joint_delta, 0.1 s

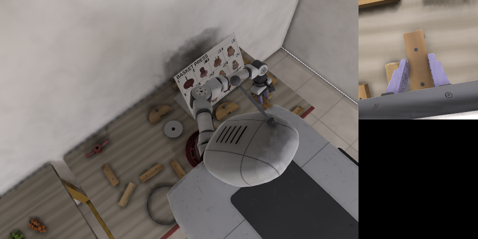R joints 25 78 99 72 78 74 81, 447 -537 794, -36 -3 -93, -9 100 0, 35. Torso joints 684. Base. Camera 71 218 2147, 38 -22 -90, -62 -78 -8

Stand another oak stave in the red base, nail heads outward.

R493574547618581485321494 B500500500
